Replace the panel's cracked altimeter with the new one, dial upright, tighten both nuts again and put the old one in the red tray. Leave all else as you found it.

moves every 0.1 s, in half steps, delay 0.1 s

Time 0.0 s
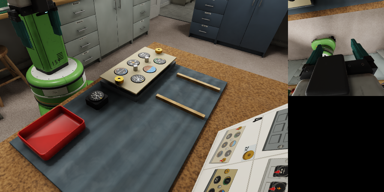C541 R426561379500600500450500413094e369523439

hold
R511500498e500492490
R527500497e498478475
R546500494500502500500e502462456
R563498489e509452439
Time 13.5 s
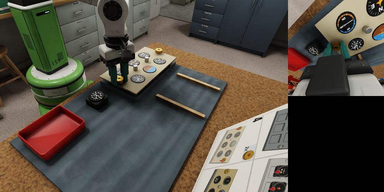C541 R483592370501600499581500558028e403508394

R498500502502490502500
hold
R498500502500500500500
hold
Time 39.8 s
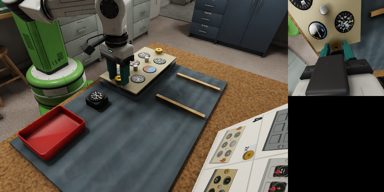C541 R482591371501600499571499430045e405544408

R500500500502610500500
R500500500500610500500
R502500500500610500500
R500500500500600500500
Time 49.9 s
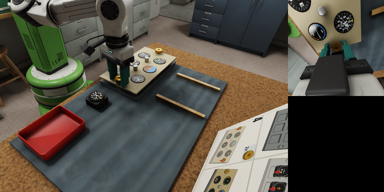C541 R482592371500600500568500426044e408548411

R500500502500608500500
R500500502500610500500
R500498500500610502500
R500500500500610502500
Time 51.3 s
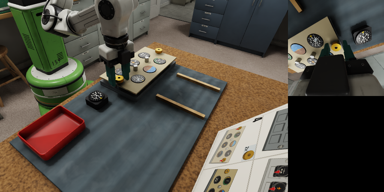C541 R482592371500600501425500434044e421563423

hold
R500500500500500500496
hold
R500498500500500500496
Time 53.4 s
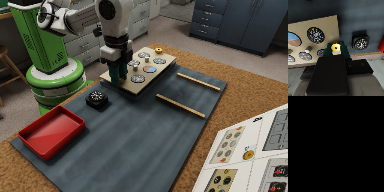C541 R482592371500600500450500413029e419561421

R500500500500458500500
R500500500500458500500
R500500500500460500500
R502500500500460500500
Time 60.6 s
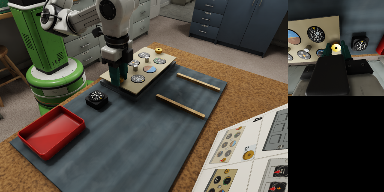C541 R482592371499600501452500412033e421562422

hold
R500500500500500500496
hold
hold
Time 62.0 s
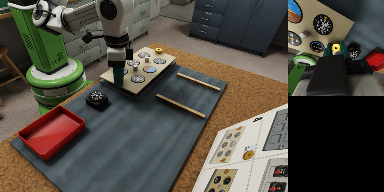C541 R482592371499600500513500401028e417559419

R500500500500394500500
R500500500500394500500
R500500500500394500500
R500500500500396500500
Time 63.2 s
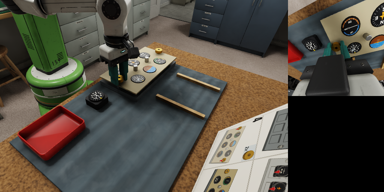C541 R483592371500600499561500579028e403535404

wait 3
R500496500
hold
hold
R500500500500500500516
hold
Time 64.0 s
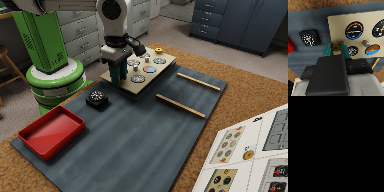C541 R483592371501600499548500588028e403533403

hold
hold
hold
hold
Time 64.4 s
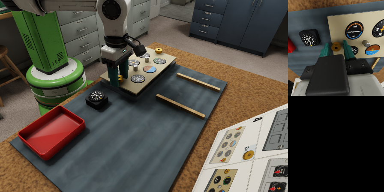C541 R483592371501600499548500588044e403533403

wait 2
R500498500500524500500
R500498500500568500500
R500500500500598500500
R500500502500608500500
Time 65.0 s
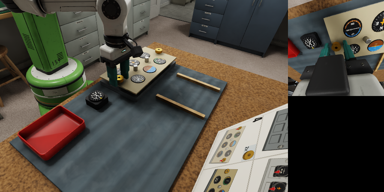C541 R483592371500600499566500575044e403535404

R500500502500610500500
R500500500500610500500
R498500500500610502500
R498500500500610502500
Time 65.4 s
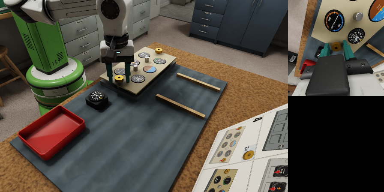C541 R483592371500600499600500504044e406545409

R500500500500610500500
R502500500500608500500
R500500500500608502500
R500500500500610502500
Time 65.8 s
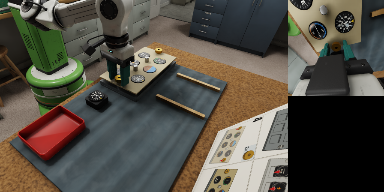C541 R482592371500600500571500430044e412554415

R500500500500610500500
R502500502500610500500
R500500502500610500500
R500500500500598502500
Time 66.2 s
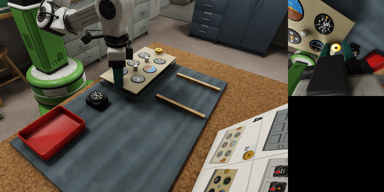C541 R482592371499600501497501400044e420561421

R500500498500558502500
R502500500500520500500
R500500502
hold
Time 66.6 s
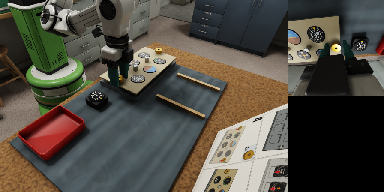C541 R483592371499600501452500412044e421562422

hold
R500498500500500500496
hold
hold
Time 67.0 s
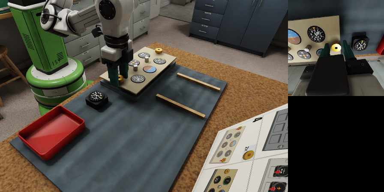C541 R482592371499600501452500412044e421562422

R500500500500500500496
R500500500500500500496
R500500502500500500496
R500500502500500500496
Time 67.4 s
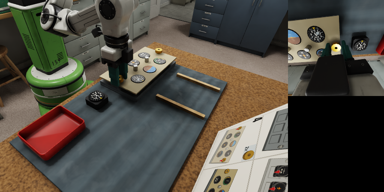C541 R482592371499600501452500412035e421562422

R500500500500500500496
R500500500500500500496
R500498500500500500496
R500498500500500500496
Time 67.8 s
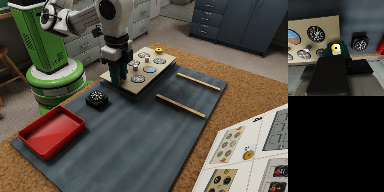C541 R482592371499600501452500412029e421562422

hold
R500498500500500500496
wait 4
R500498500500490500500
R500498500500452500500
R500498500500414500500
R500498500500398500500
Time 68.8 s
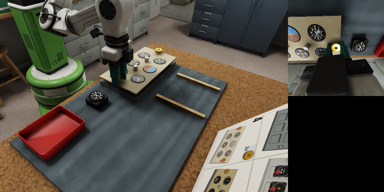C541 R482592371499600501466500406029e420561421

R500498500500394500500
R500498500500394500500
R500498500500394500500
R500498500500394500500
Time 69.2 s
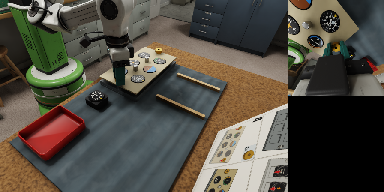C541 R482592371499600500541500409029e414556416

R500498500500394500500
R500498500500396500500
R500498500500396500500
R500498500500394500500
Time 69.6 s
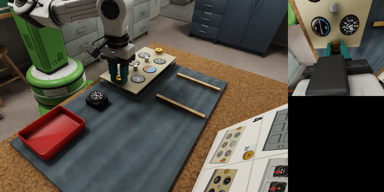C541 R483592370499600499594500465029e409548411

R500498500500394500500
R500498500500394500500
R500498500500394500500
R500498500500394500500
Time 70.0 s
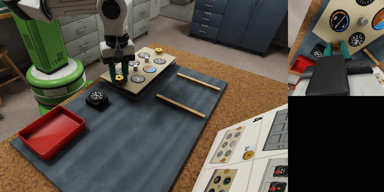C541 R483592371500600499591500541029e405540406

R500498500500404500500
R500498500500442500500
hold
hold
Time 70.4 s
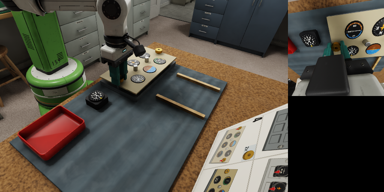C541 R483592371501600499548501588029e403533403

R500498500500500500500
hold
R500496500
hold
hold
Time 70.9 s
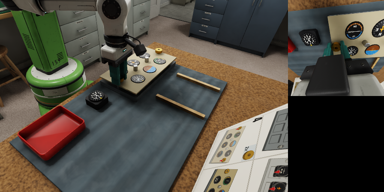C541 R483591371501600499547500588029e403532402

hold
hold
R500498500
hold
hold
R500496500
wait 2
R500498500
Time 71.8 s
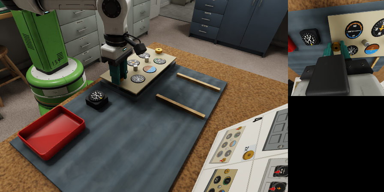C541 R483591371501600499547500588029e403532402

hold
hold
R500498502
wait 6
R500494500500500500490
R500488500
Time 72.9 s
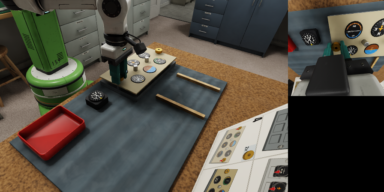C541 R483591371501600499547500588029e402532402

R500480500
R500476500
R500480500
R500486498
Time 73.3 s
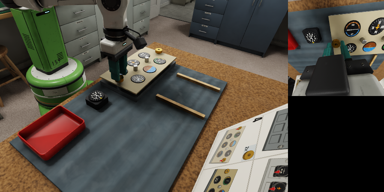C541 R483586371501600499547501588027e402530402

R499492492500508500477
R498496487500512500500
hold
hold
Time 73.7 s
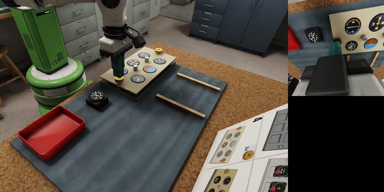C541 R483585369501600499552500586000e403530401

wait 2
R500500500
R500502500
R500504500
R500504500
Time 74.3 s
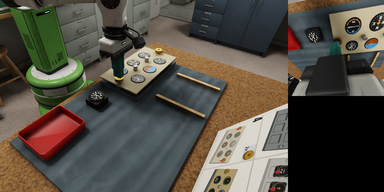C541 R483585369501600499552500585000e403530401

R500504500
R500504500
R500504500
R500504502
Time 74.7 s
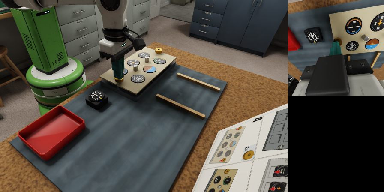C541 R483586369501600499552500585000e403530401

R500506502
R500506500
R500504500
R500504500
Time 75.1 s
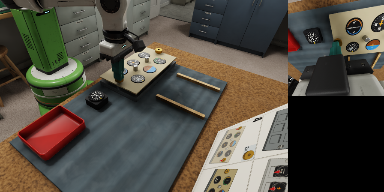C541 R483588369501600499552500585000e403531402

hold
R500500500
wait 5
R500498502500506500540
R500498502500512500540
R500498502500518500540
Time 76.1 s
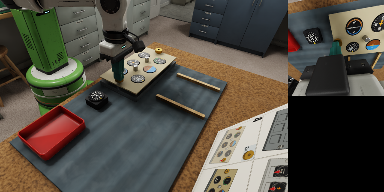C541 R483588369501600499553500585000e403531402

R499498504500522500540
R499498504500524500535
R500498502500526500500
R500498502500526500500
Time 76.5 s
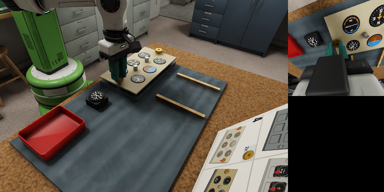C541 R483587370501600499566500576025e403533403

R499498504500524500500
R499496504500524500500
R499496504500524500500
R499498504500520500500
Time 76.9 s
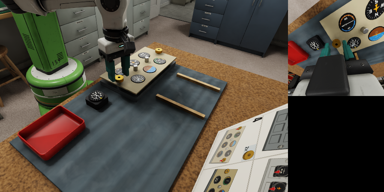C541 R483587370501600499579500562042e403535404

R500498502502514500500
R500498502502508500500
hold
R500500500
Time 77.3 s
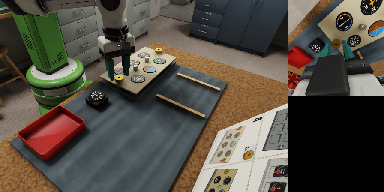C541 R483587371500600500585500553042e404536404

hold
hold
R500502500498508500500
R500506500498516500500
R500508502500524500500
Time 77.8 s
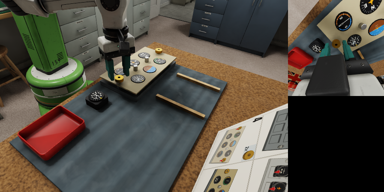C541 R483587371500600499587500549042e404537404

R498510500500530500500
R500510500500534500500
R500510500500536500500
R500510502500536500500
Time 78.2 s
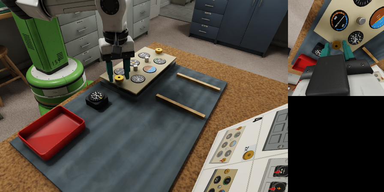C541 R483589371500600499596500528042e405540406

R500512502500534500500
R500508500500526500500e502504502
R500506500500518500500e497492495
R498502500500510500500
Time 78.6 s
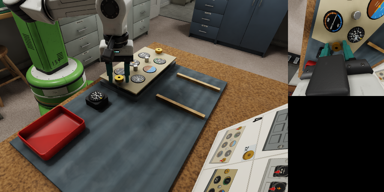C541 R483591371500600499600500506042e405543408

hold
hold
R500500500500500500500
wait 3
R502500500
R504500501
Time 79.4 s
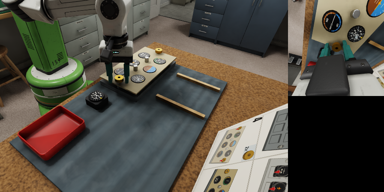C541 R482592371500600499600500503042e405542408

hold
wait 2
R500500500500500500460
R500500500500500500460
R500498500500500500460
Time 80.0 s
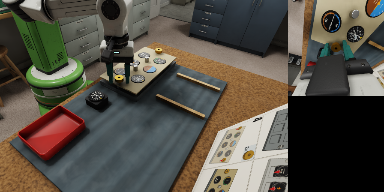C541 R483592371500600499600500503042e405542407

R500498500500500500462
hold
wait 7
R502498500500498500500
R502498500500492500500
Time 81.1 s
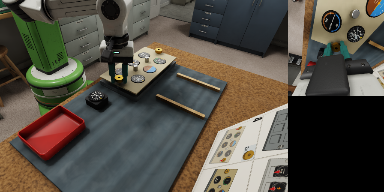C541 R483592371500600500600500503028e405542407

R502498500500486500500
R502496500500482500500
R502494500500476500500
R502494500500472500500
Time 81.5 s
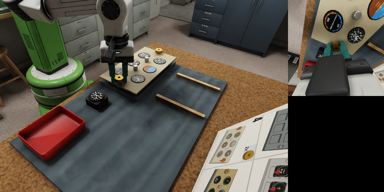C541 R483592371500600500599500510028e405541407

R502492500500472500500
R502492500500472498500
R502494500500474498500
R500496500500476500500
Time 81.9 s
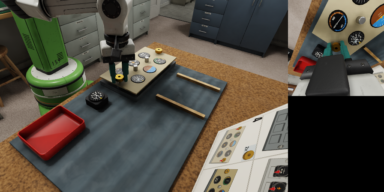C541 R483591371500600500596500529029e405539406

R502496500500478500500
R502496500500478500500
R502496500498480498500
R502496500498484498500
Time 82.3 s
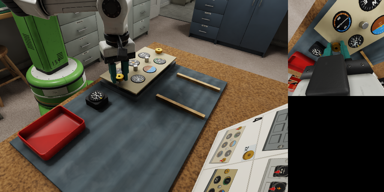C541 R483591371500600500589500545029e404537404

R502496500500490500500
hold
R502498500500498498500
hold
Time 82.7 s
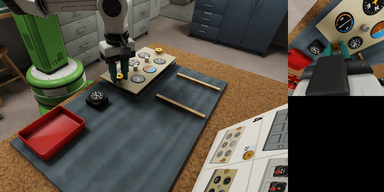C541 R483590371499600500585501552029e404536404

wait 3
R500498500
R500496500
hold
R500496500
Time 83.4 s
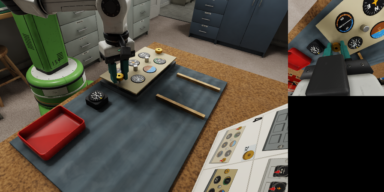C541 R483590371501600500585500553029e403536404

R500496500
R500494500
hold
R498496500
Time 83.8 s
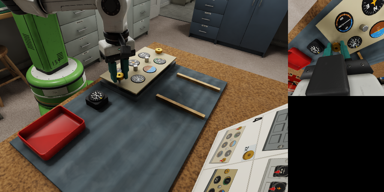C541 R483589371501600500585500553029e403536404

R498496500
R500494500
hold
R500496500
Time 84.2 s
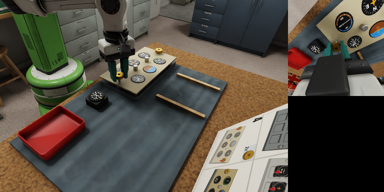C541 R483588371501600500585500553029e403535404

R500496500
R500496500
R500496500
R500496500
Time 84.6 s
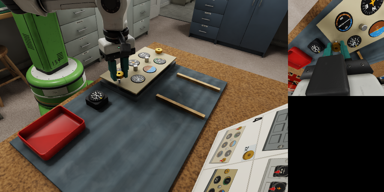C541 R483588371501600500585500553029e403535404

R500496500
hold
hold
hold
